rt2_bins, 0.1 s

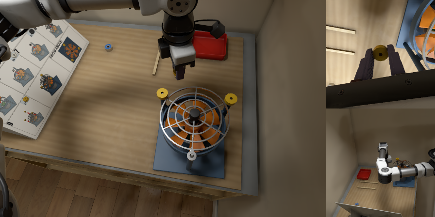R 610 -261 157, -1 0 -100, -97 -26 1, 26. Base. Camera 274 -255 605, 44 7 -90, 2 -100 -6

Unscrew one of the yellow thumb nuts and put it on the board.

0 134 129 106 128 128 102 255 128 128 128
